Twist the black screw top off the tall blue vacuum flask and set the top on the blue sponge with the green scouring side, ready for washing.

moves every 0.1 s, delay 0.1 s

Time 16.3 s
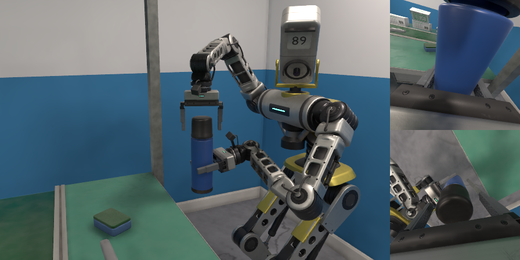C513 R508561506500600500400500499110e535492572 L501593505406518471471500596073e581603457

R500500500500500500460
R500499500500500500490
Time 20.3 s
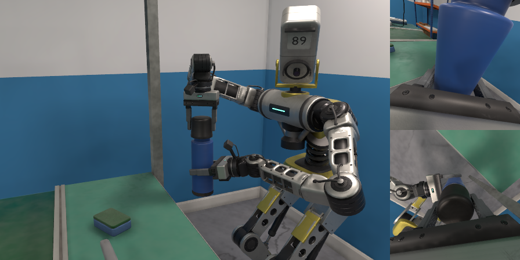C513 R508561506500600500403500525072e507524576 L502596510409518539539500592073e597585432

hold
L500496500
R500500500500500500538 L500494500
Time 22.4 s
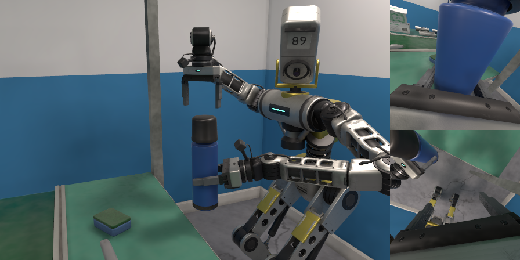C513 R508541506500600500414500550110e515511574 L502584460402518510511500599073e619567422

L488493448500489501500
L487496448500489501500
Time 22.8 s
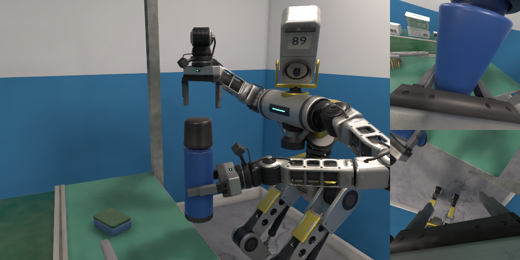C513 R508541506500600500414500550110e515511574 L497582438402517495495499600073e620565421

L490509460499491500500
L492517469500493500500
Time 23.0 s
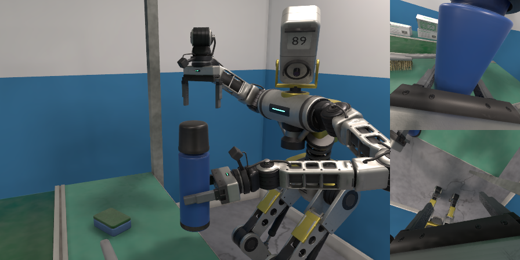C513 R508541506500600500414500550110e515511574 L494583428402517488488500599073e619564421

L495522481500495500500
L498522488
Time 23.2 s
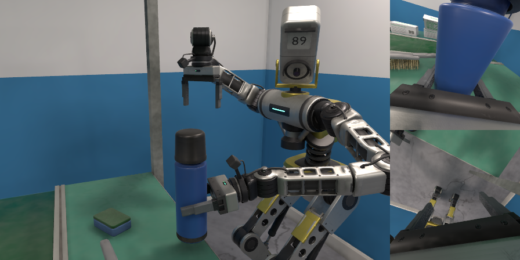C513 R508541506500600500414500550110e515511574 L492587422403518484483500599073e617567422

L499518495
L500513498500499500500
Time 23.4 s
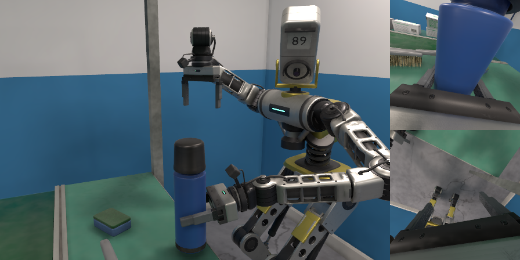C513 R508541506500600500414500550110e515511574 L492592420403517482482500598073e616570423

L500507500
hold
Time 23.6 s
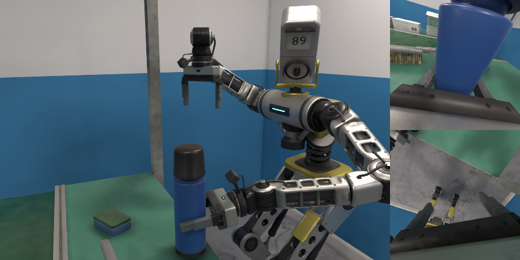C513 R508541506500600500414500550110e515511574 L492594420403517482481500598073e616572423

hold
L500501501500500500538
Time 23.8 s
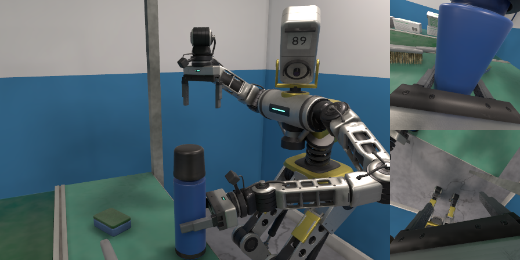C513 R508541506500600500414500550110e515511574 L492594420403517482481500598073e616573423

hold
hold
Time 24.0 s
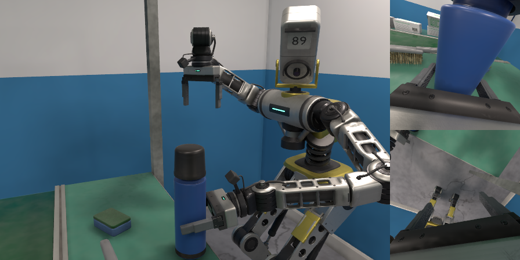C513 R509541506500600500414500550110e515511574 L492594420403517482481500598103e616573423

hold
L501498500
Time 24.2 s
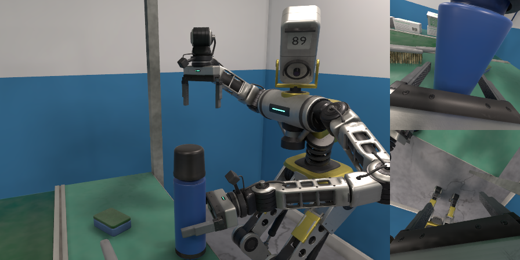C513 R509541506500600500414500550110e515511574 L492594420403517482481500598110e616573424

L507484501
L513469502500500499500
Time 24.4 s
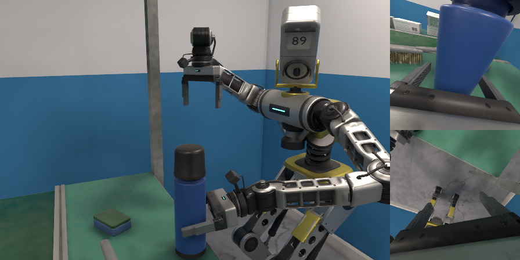C513 R508541506500600500414500550110e515511574 L492594420403517482481500598110e616573423

L515457503500500498500
L513453502500500497500
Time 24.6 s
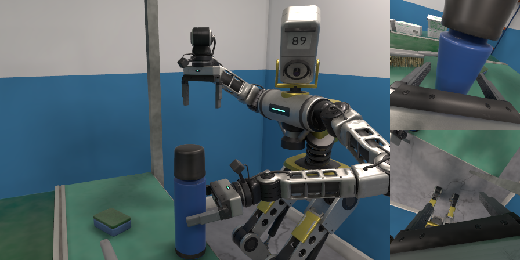C513 R509541506500600500414500550110e515511574 L495586421403518482481500598110e619568422

L510454501501500497500
L508458502501500497500
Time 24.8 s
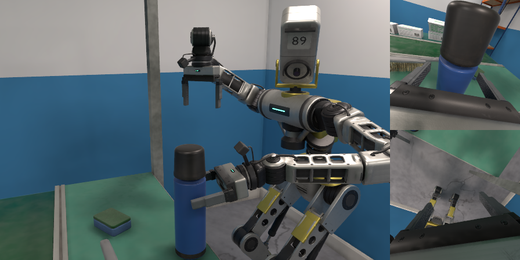C513 R509541506500600500414500550110e515511574 L498575421404520481481500598110e622560421

L506464502501500497500
L505470502
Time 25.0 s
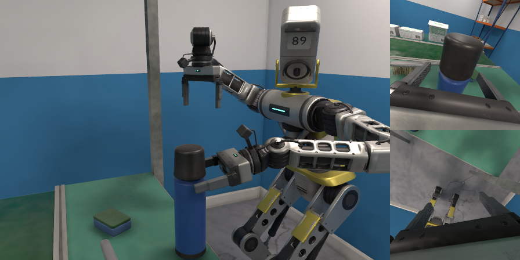C513 R509541506500600500414500550110e515511574 L500567421404522482481500598110e623555420

L503483500500501499500
L501494500500501499500
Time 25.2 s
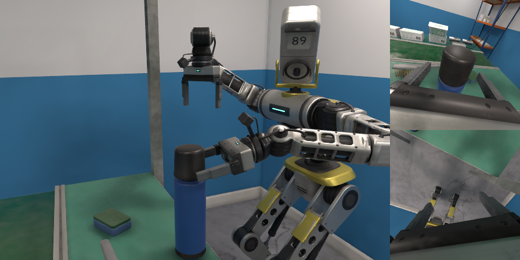C513 R509541506500600500414500550110e515511574 L501561422405523482481500598110e624553420

hold
hold
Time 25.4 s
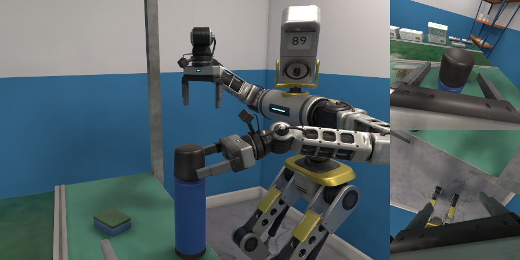C513 R509541506500600500414500550110e515511574 L501560421405524482482500598110e624552420

L492500499
L485500497
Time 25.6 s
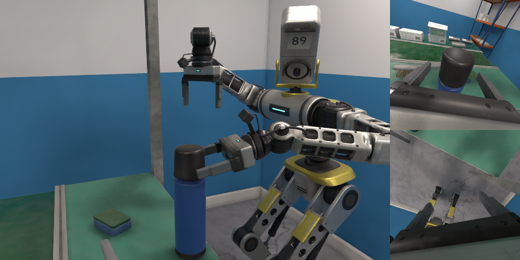C513 R509541506500600500414500550110e515511574 L500560421405524482482500598110e624552420

L483500497
L487500498
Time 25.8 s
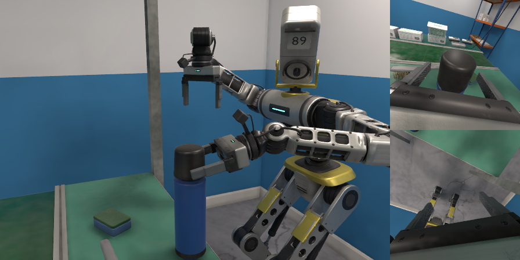C513 R508541506500600500414500550110e515511574 L497561421405524482482500598110e621552420

L493500499
L497500499
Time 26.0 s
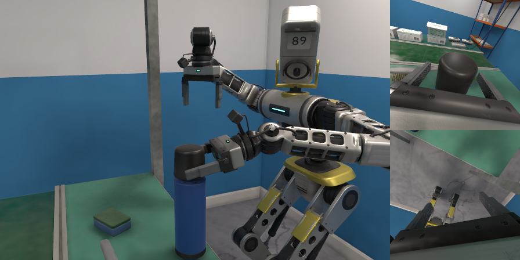C513 R509541506500600500414500550110e515511574 L494561420405524483482500598110e618553420

hold
L500499500500500500460
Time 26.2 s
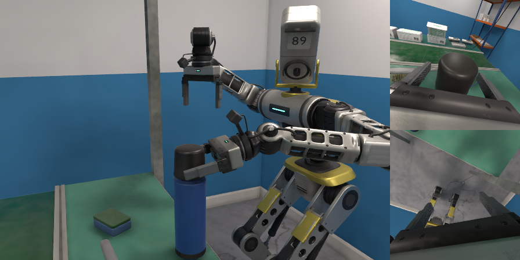C513 R509541506500600500414500550110e515511574 L494561420405524482482500598110e618553420

L500500500500500500460
L500500500500500500460
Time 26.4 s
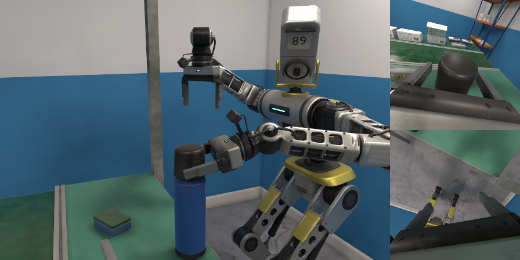C513 R509541506500600500414500550110e515511574 L494560420405524482482500598089e618553420

L500500500500500500460
L500500500500500500490
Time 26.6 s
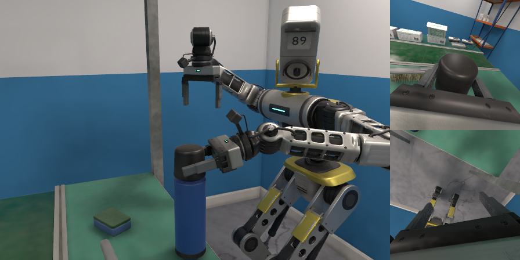C513 R509541506500600500414500550110e515511574 L494560420405524482482500598072e618553420

L500500500500500500490
L500500500500500500490
L500498500
L500494500
L500487500
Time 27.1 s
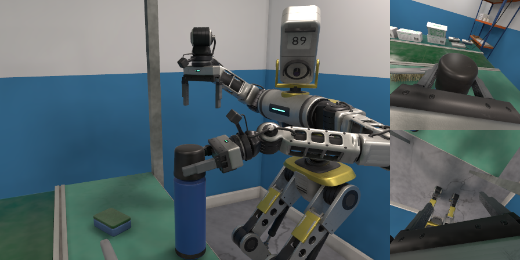C513 R509541506500600500414500550110e515511574 L494560420405524482482500598072e618553420

L500479501
L501471500
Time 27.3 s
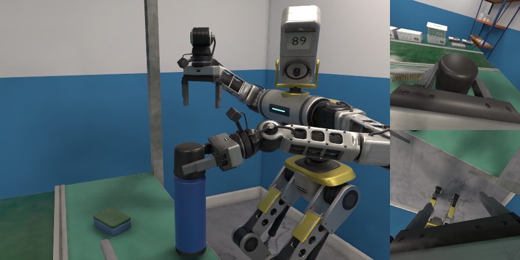C513 R508541506500600500414500550110e515511574 L494558420405525483482500598072e617552420

L501469500
L500473500
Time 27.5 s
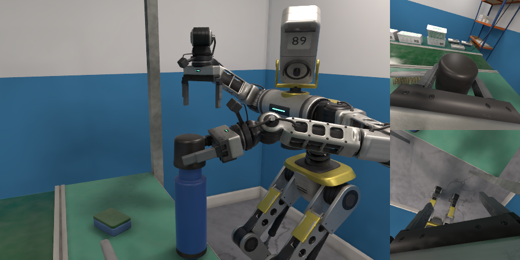C513 R509541506500600500414500550110e515511574 L494552420405524482482500598072e617550420

L499479500
L500488500
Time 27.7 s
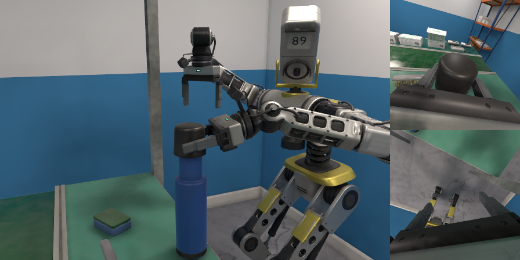C513 R509541506500600500414500550110e515511574 L494546420405524483482500598072e616548420

hold
hold
